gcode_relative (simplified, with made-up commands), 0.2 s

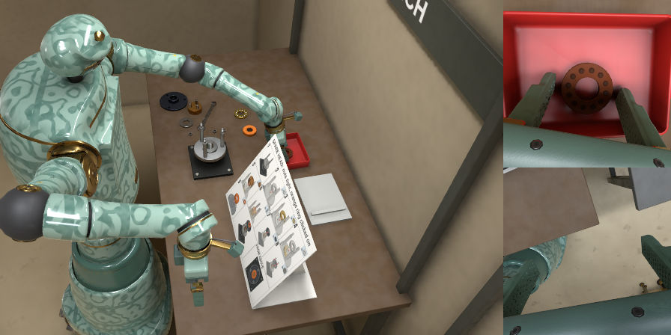R 330 -465 319, 1 0 -100, 0 -100 0, 110. L 655 192 21, 34 -4 -94, -8 -100 1, 65. Base. Camera 347 -1014 1290, 10 66 -74, 99 -10 5

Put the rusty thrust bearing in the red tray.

T2 G91 G1 X0.0 Y0.0 Z0.0 A0.0 B0.0 C0.0 S64.4
